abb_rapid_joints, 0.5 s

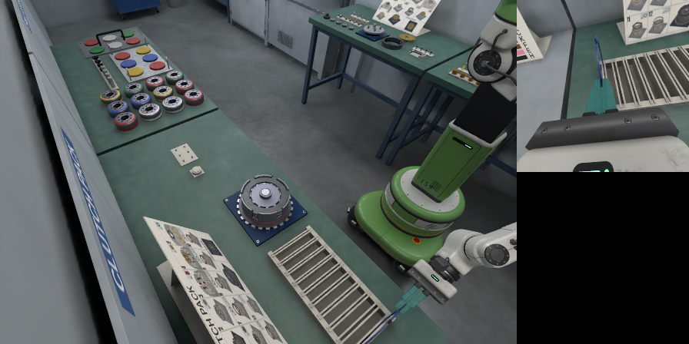R joints -82 78 113 96 -16 -19 113, 873 260 991, 86 0 -50, 0 -100 0, 3. Torso joints 577. Base. Camera 1280 207 1721, -38 -54 -75, -82 58 1
MoveAbsJ [-82.2,77.9,113.5,96.2,-15.6,-19.4,112.6], vmax, fine, tool0;
g_MoveTo 2.6;
Set_torso [576.7];
Set_base [0.0,0.0,0.0];

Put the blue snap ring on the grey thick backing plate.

MoveAbsJ [-84.5,83.4,109.3,102.4,-26.6,-20.7,114.3], vmax, fine, tool0;
g_MoveTo 0.0;
Set_base [0.1,0.0,0.0];
